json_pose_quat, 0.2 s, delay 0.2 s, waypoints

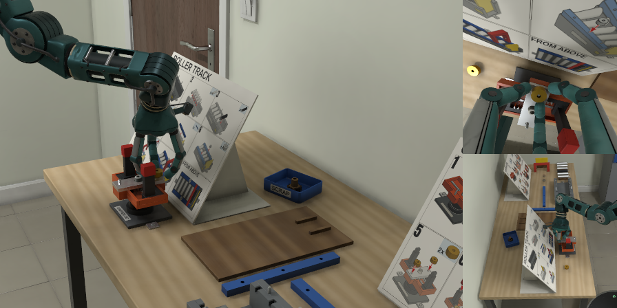R 299 -400 92, -1 -1 -100, -61 -79 1, 32, tips 0 -25 153, 21 12 152, -21 12 152. Base. Camera -614 -1254 646, 75 54 -38, 59 -81 1
{"arm": {"position": [0.299, -0.400, 0.092], "rotation": [0.006, 0.946, -0.325, -0.002], "gripper": 0.032, "thumb": [0.000, -0.025, 0.153], "index": [0.021, 0.012, 0.152], "middle": [-0.021, 0.012, 0.152]}, "base": [0.000, 0.000, 0.000]}

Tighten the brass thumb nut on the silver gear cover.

{"arm": {"position": [0.300, -0.399, 0.092], "rotation": [0.002, 0.984, -0.177, 0.001], "gripper": 0.034, "index": [0.022, 0.012, 0.152], "middle": [-0.023, 0.013, 0.152]}}
